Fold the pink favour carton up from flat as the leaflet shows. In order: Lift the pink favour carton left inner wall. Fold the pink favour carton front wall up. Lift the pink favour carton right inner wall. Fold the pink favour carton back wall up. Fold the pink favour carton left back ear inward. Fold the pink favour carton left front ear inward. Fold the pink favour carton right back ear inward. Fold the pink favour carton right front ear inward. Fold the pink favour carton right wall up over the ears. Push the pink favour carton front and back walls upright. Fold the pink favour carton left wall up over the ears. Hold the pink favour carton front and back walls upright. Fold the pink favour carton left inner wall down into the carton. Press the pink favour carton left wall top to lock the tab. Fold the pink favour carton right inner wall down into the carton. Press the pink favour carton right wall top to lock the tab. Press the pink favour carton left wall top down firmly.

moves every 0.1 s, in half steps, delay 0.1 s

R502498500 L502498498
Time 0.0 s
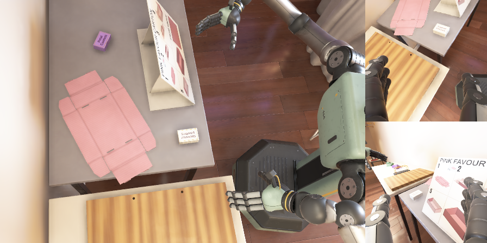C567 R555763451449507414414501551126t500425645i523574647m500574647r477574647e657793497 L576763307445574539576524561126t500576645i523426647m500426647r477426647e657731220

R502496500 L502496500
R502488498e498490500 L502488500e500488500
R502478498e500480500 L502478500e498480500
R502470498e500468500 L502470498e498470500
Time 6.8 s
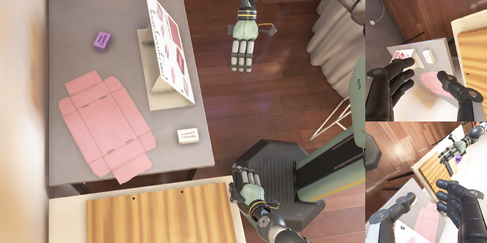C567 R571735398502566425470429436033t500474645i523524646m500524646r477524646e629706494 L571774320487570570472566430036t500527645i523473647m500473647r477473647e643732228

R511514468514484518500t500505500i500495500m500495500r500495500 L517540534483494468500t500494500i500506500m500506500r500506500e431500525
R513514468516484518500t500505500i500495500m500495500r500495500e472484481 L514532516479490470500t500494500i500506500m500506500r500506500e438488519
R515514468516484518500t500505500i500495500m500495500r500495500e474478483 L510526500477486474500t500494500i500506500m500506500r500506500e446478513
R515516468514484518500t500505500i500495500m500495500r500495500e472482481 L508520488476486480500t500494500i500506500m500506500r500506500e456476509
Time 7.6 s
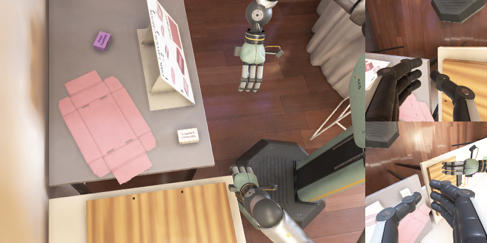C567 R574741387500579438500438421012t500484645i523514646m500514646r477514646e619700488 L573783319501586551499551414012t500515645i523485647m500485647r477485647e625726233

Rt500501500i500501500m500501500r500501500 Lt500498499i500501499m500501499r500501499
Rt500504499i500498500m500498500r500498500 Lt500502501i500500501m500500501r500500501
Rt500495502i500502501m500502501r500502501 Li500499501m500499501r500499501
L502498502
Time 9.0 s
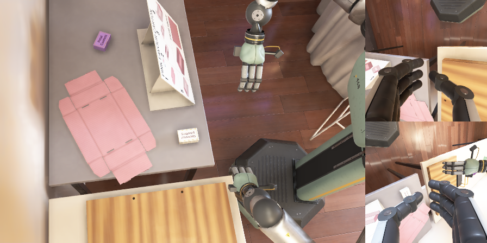C567 R571741388500579439501439421010t500485645i523513646m500513646r477513646e615700490 L572782321500586550500550414010t500514645i523487647m500487647r477487647e624726235

B523480515
B527475518
B531471521
B535468524
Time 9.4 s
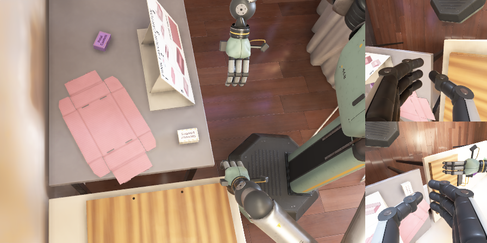C567 R558741394504579439505438421010t500485645i523513646m500513646r477513646e598700497 L562782327497586550505550414010t500514645i523487647m500487647r477487647e620726243

B540464526
B543461528
B547459531
B548457532
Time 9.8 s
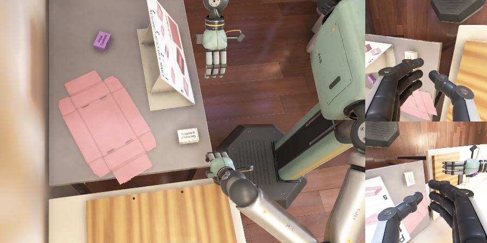C567 R541741400508579439511438422010t500485645i523513646m500513646r477513646e570700507 L550782333493586550512550414010t500514645i523487647m500487647r477487647e613726255

B551454534
B552454535
B553453535
B554452535
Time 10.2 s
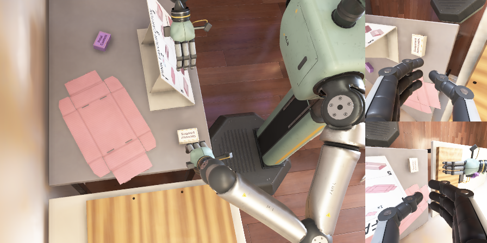C567 R513741407516579440520438424010t500485645i523513646m500513646r477513646e534700515 L530782342487586549522550416010t500514645i523487647m500487647r477487647e604726270

B555451536
B554452536
B552453535
B552454534
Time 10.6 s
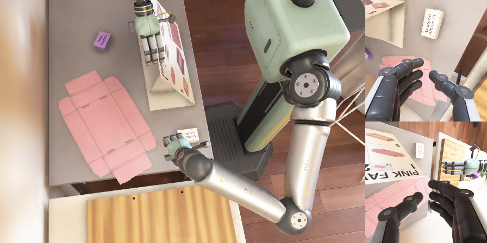C567 R490741410521579442527438426010t500485645i523513646m500513646r477513646e496700520 L513782347483587547530550419010t500514645i523487647m500487647r477487647e592726284

B549457532
B547458532
B543461529
B541463527
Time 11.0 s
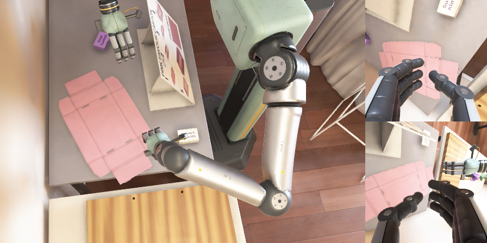C567 R464741411527579445535438430010t500485645i523513646m500513646r477513646e462700521 L494782350478587545538550422010t500514645i523487647m500487647r477487647e581726295

B537467524
B532471522
B528474519
L505498499500500500500 B524478516
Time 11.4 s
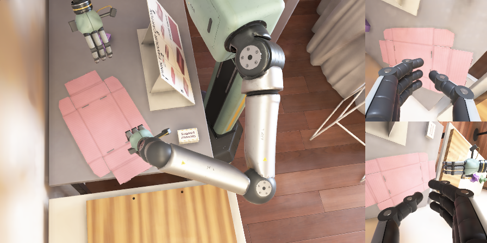C567 R449741410531579447539438432010t500485645i523513646m500513646r477513646e438700520 L483782351475587543543550425010t500514645i523487647m500487647r477487647e572726302

B519483513
B514487509
B509491506
hold
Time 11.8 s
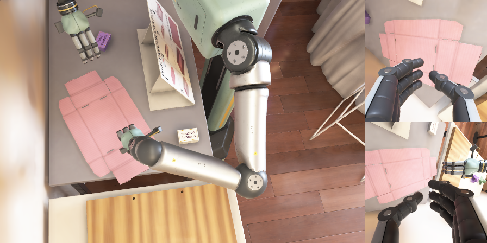C567 R443741409532579447541438433010t500485645i523513646m500513646r477513646e428700519 L478782351474587543545550426010t500514645i523487647m500487647r477487647e567726305

hold
hold
hold
hold
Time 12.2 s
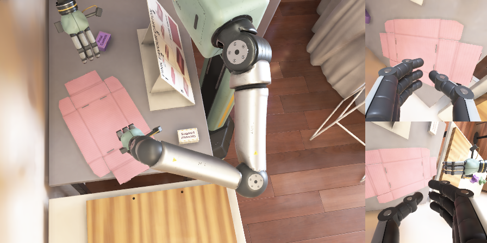C567 R444741409532579447541438433010t500485645i523513646m500513646r477513646e428700519 L479782351474587543545550426010t500514645i523487647m500487647r477487647e568726305

hold
hold
hold
hold
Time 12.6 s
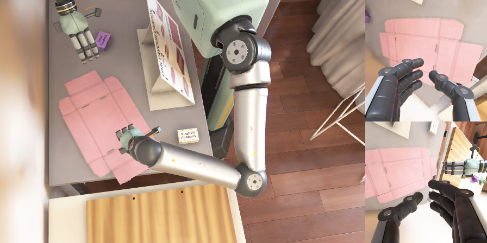C567 R443741409532579447541438433010t500485645i523513646m500513646r477513646e427700518 L478782351474587543545550426010t500514645i523487647m500487647r477487647e567726305

hold
E500501
E496516
E490543
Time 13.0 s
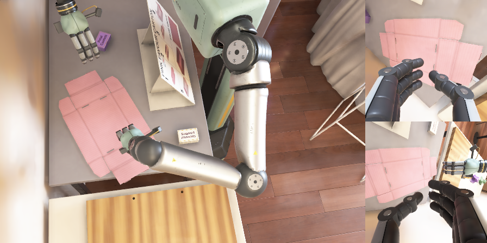C567 R443741409532579447541438433010t500485645i523513646m500513646r477513646e427700518 L478782351474587543545550426010t500514645i523487647m500487647r477487647e567726305

E483570
E480583
E483573
E489546
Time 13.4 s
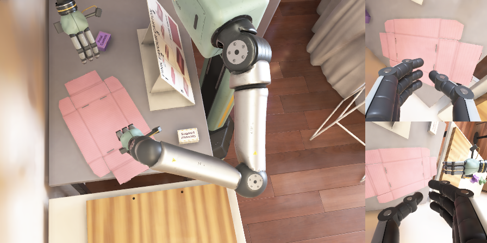C567 R443741409532579447541438433010t500485645i523513646m500513646r477513646e427700518 L478782351474587543545550426010t500514645i523487647m500487647r477487647e567726305

hold
hold
hold
hold
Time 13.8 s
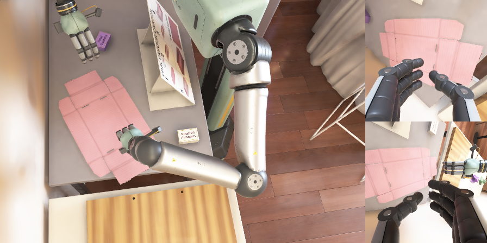C567 R443741409532579447541438433010t500485645i523513646m500513646r477513646e427700518 L478782351474587543545550426010t500514645i523487647m500487647r477487647e567726305

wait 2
R505522496502500501500 L501508503
R508546489 L499520502e496500500
R509568482504500502500 L499526502e498498499
R509578478504500505500 L497524501e498498499
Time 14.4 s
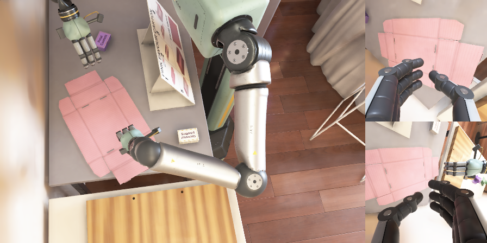C567 R444752406531580449542440432010t500485645i523513646m500513646r477513646e427704516 L478787351474587543545550426010t500514645i523487647m500487647r477487647e567726305

R512586477504500505500 L497528501e494498499
R512586477504500502500 L496534503e494498499
R512584477504500502500 L496538503e495506502
R513586480504500505500 L496540503
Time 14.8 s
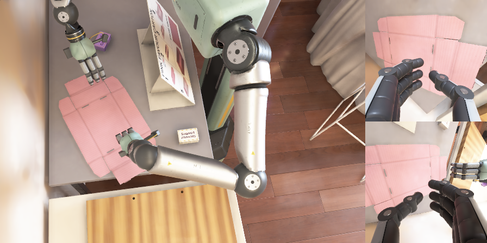C567 R446769401530582452543443430010t500485645i523513646m500513646r477513646e426712509 L477794351474587543545550426010t500514645i523487647m500487647r477487647e567726305

R513588480504500505500 L496540503
R513586480503500504500 L496538503
R513588480503500504500 L496538503
R514588482503502504500 L496538503
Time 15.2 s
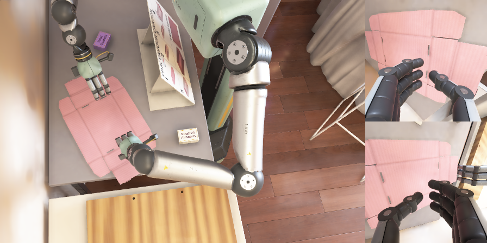C567 R449791395528585455545447428010t500485645i523513646m500513646r477513646e428722502 L475804352474586543545550426010t500514645i523487647m500487647r477487647e566730306

R513586484503502504500 L498532504
R513584484504500502500e511534467 L498526504
R511570488504500502500 L498522504e493520510
R509554491 L499522502
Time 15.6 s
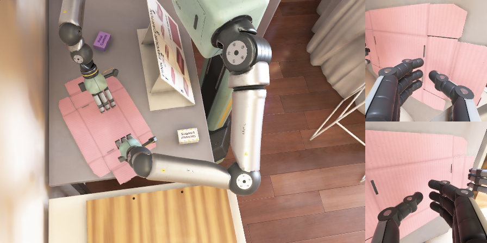C567 R451808392527586457545449426010t500485645i523513646m500513646r477513646e430729495 L475810352474586543545550426010t500514645i523487647m500487647r477487647e565734308

R505528496 L501512503
R504510500499500502500 L501502503
hold
L501498503
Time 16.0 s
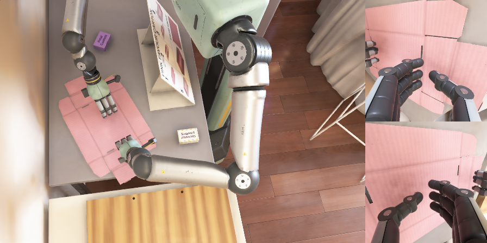C567 R452811391527586457546450427010t500485645i523513646m500513646r477513646e431732494 L475811352474586543545550426010t500514645i523487647m500487647r477487647e565735308

hold
R499498502
R501504503 L499506502
R503518504 L499518502
R502526505 L501526503
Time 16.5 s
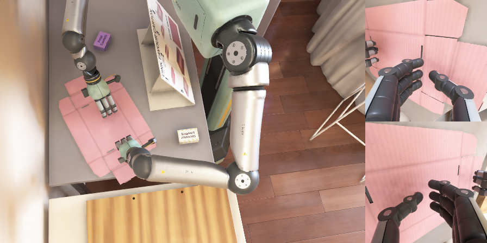C567 R452813391527586457545450426010t500485645i523513646m500513646r477513646e431732494 L474813352474586543545550426010t500514645i523487647m500487647r477487647e564736309

R502526505 L502526501
R502522505 L503522499
R499516506 L504516497
R499512511 L501512503t500502501
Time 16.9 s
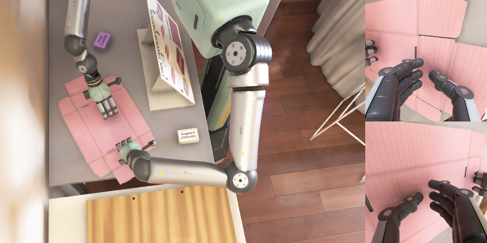C567 R451817392526586457545449427007t500489643i523513646m500513646r477513646e432734494 L475817351474586543545550426007t500511643i523487647m500487647r477487647e564737310

R500510513500502500500t500496502 L497508510500502500500t500505502
R500508522502504501500t500494503 L492506520500504500500t500507503
R497506535503506499500t500492503 L489506530500506500500t500508504
R497504544501508498500t500490504 L484504539500508500500t500509504
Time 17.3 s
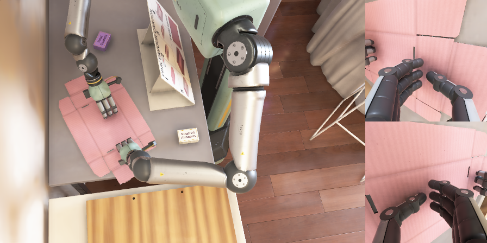C567 R451818396525587457544450425003t500492642i523513646m500513646r477513646e433735498 L473818354475586544543550425005t500509642i523487647m500487647r477487647e562738310

R495504547500508500500t500488505 L484504543500508500500t500511505
R496504543500508500500t500487505 L486506540500508500500t500511505
R498504538t500486505 L489508535501506498500t500511504
R500506530503504499500t500485505 L493508526501504498500t500511504
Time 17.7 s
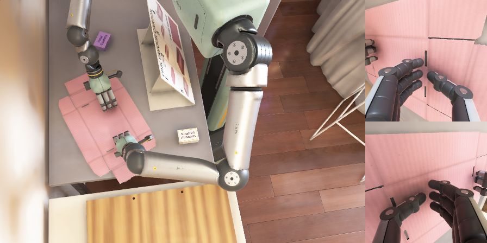C567 R450818404523586455540449424005t500490643i523513646m500513646r477513646e434734507 L470817361477586545539550423007t500511644i523487647m500487647r477487647e557741312

Rt500484505 L496508516t500512504
Rt500484505 L502496505t500512504
Rt500483505 L504474500t500512504
Rt500482505 L509460478t500511504
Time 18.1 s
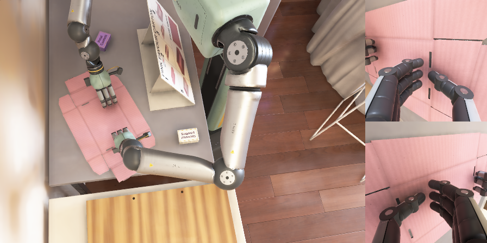C567 R450818405523586455539449423005t500490643i523513646m500513646r477513646e434734509 L470816362478586545538550422011t500515645i523487647m500487647r477487647e556741312

Rt500481505 L516460448503500504500t500502501
Rt500481506 L528474425505500503500t500495498
Rt500480506 L536488415t500493497
Rt500480506 L535500421502500501500t500494498
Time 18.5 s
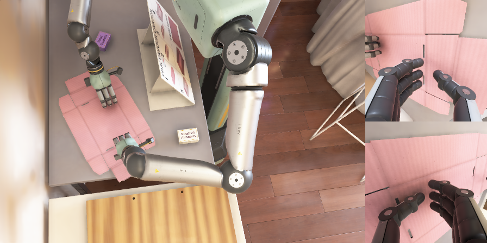C567 R450817405523586455539449423007t500488644i523513646m500513646r477513646e434734509 L474810349477585547538552424016t500520647i523487647m500487647r477487647e563734308

Rt500480505 L530506434
Rt500480505 L521506459
Rt500479505 L510502485
hold
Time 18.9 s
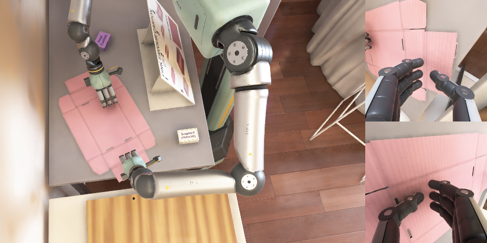C567 R450817404523586455539449423008t500487644i523513646m500513646r477513646e434734509 L479811337476585547537553424011t500515645i523487647m500487647r477487647e567731307

hold
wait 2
L498498504
hold
hold
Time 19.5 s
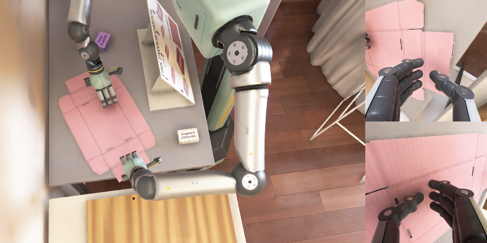C567 R450817404523586455539449423008t500487644i523513646m500513646r477513646e434734508 L479811337476585547538553424011t500515645i523487647m500487647r477487647e567731307

L499498502
Rt500480505
R499514511502500501500 L504498502
R497518510502492501500 L525504495500494500500
R498522508502484501500 L546512486500488500500
L542520484500488500500
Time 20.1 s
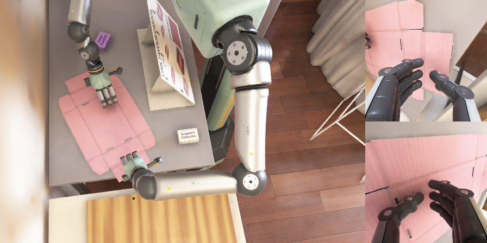C567 R450818405525586456543449426007t500488643i523513646m500513646r477513646e433733507 L484812335474585546541553426011t500515645i523487647m500487647r477487647e573729306

R501520507502496501500t500478506 L526524489
L509524496500498500500
L502520501500498500500
Rt500477507 L500516504
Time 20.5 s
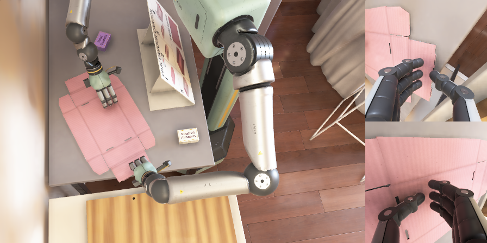C567 R450818405526586456545449426006t500489642i523513646m500513646r477513646e433733507 L487817334473585546543553427011t500515645i523487647m500487647r477487647e576729307

Rt500476507 L500510504
L497508510
Rt500475507 L492506516
L490504519t500505502
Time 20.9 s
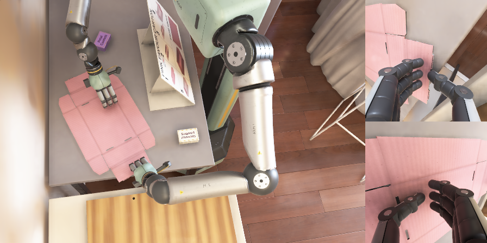C567 R450818405526586456545449426006t500489642i523513646m500513646r477513646e433733507 L487818334472585545544553427007t500511643i523487647m500487647r477487647e575730307

L489504521
Rt500474507 L489506521t500505502
Lt500504502
hold
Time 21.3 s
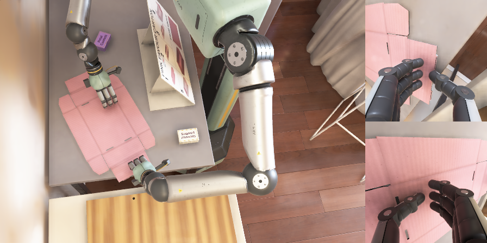C567 R450818405525586456545450426007t500489642i523513646m500513646r477513646e433733507 L486817335473585544544552427011t500515644i523487647m500487647r477487647e575730307

Lt500503502
R499518506t500474508 L493508517
Rt500473508 L493500514t500503503
L493492514
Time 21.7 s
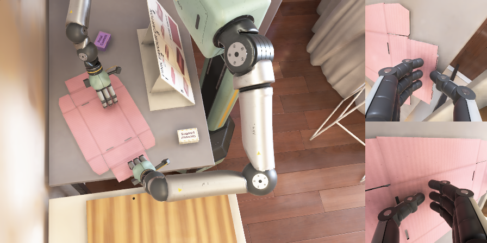C567 R450817405526586456545449426007t500489643i523513646m500513646r477513646e433733507 L486817335473585544544552427014t500518646i523487647m500487647r477487647e575730307

L493488512t500501502
R497520505 L494486511t500498501
Rt500472507 L494480511t500495499
L493476512t500493498
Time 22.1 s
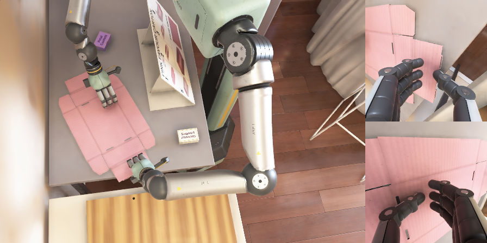C567 R450818405526586456545449426006t500489643i523513646m500513646r477513646e433733507 L486813336473585545544552427018t500522648i523487647m500487647r477487647e575729307

L493476514t500491497
Rt500471507 L488476519t500489497
L486476522t500488496
L484476526t500486495
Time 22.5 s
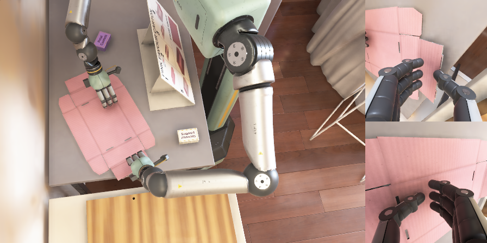C567 R450817405526586457545449426006t500489643i523513646m500513646r477513646e433733507 L485809337473586544544552427018t500522648i523487647m500487647r477487647e575728306

Rt500471507 L484480530t500485495
L483484532t500485494
R500520504 L484490530t500486495
L488498523t500490496i500498500m500498500r500498500
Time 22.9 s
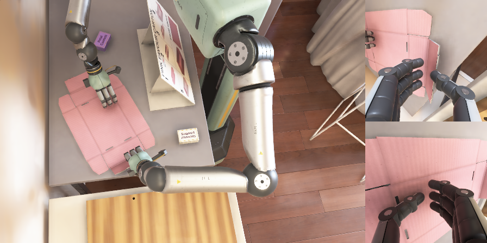C567 R450817405526586456545449426007t500488643i523513646m500513646r477513646e433733507 L483805341473585544544552427004t500509642i523487647m500487647r477487647e573727306

Rt500471506 L503500499t500496499
L518504475t500502501
L523522456t500507503
L521542455t500509503
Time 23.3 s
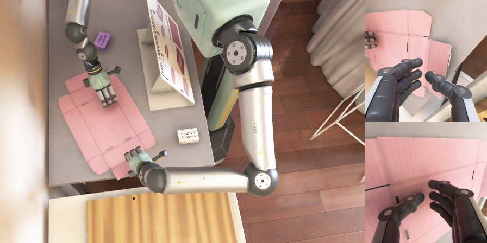C567 R450817405526586456545449426007t500488643i523513646m500513646r477513646e433733507 L485807336473585545544553427006t500509642i523485647m500485647r477485647e576726306

L505552478504500502500
L487548502505500503500
L474526520510500507500t500503501
L468502526517500511500t500500501i500502500m500502500r500502500
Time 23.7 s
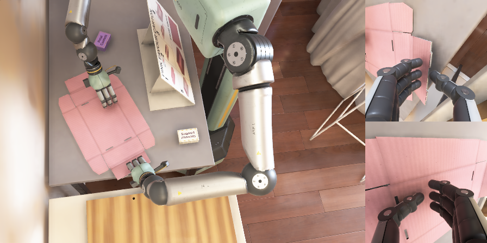C567 R450817405526586456545449426008t500488643i523513646m500513646r477513646e433733507 L483816336469580551541559431014t500516645i523485647m500485647r477485647e574731307

L474488523520500513500t500498500
L484484518522500514500t500492497i500504499m500504499r500504499
L493490510515500510500t500483492i500509497m500509497r500509497
L499500502t500474485i500514494m500514494r500514494
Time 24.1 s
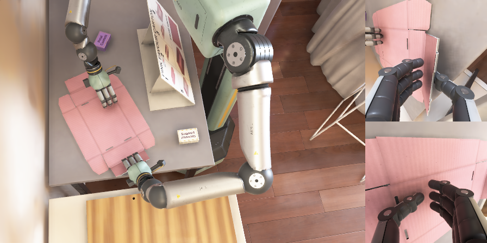C567 R450817405526586456545449426008t500487643i523513646m500513646r477513646e433733507 L480813339464571561536571439000t500508642i523490645m500490645r477491645e574733308

Rt500472506 Lt500475485i500513494m500513494r500513494
Lt500477486i500514494m500514494r500514494
L501500498
hold
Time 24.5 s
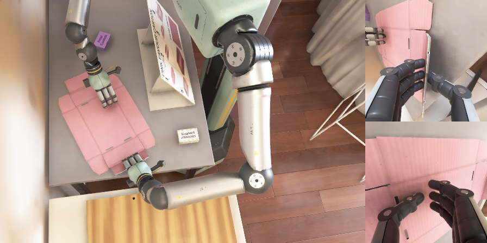C567 R450817405526586456545449426008t500488643i523513646m500513646r477513646e433733507 L480814339463570561536571439000t500506641i523491645m500491645r477491645e574733308

R499516506
R497494510e495488502
R497472514503502499500t500470506i500502500m500502500r500502500
R508464523499512497500t500473503i500504500m500504500r500504500
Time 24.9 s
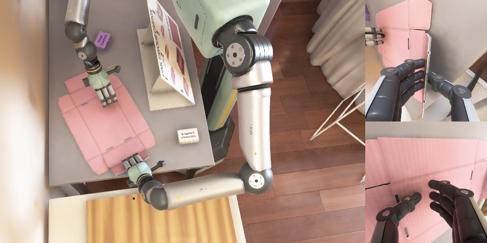C567 R449814406526587457544450426022t500474648i523513646m500513646r477513646e432731508 L480814339463570561536571440000t500506641i523491645m500491645r477491645e574733308

R525464529496522495500t500487501i500503500m500503500r500503500 L501496503
R539474534491530495500t500506498i500505500m500505500r500505500 L496492512498502499500
R544488537489534494500t500514497i500507501m500507501r500507501 L489490521500504500500
R545494539490538493500t500513496i500506500m500506500r500506500 L478494529500508500500e466508500
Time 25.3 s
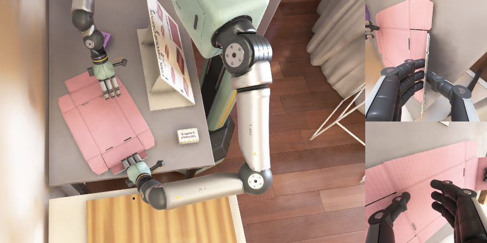C567 R457809413517583447523444420033t500469647i523520647m500520647r477520647e437731522 L478813341465570562535571439000t500506641i523491645m500491645r477492645e573734308

R546496538491538491500i500505500m500505500r500505500 L472500535500512500500
R552500539490532493500t500501499i500506500m500506500r500506500 L474504532498510499500
R560502541488526493500 L482506525498508499500
R571508542486522493500t500498500i500503500m500503500r500503500 L491502513
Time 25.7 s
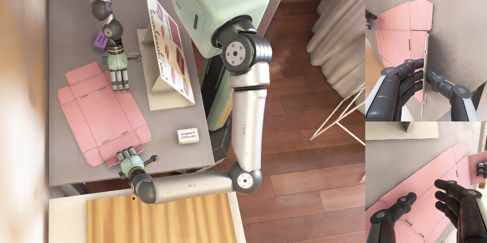C567 R469809421509578438501437422035t500473645i523526647m500526647r477526647e446733536 L473814347469571564530571436000t500506641i523491645m500491645r477492645e565736309

R570514539486518493500 Lt500479487i500515493
R545510526
R515504510
hold
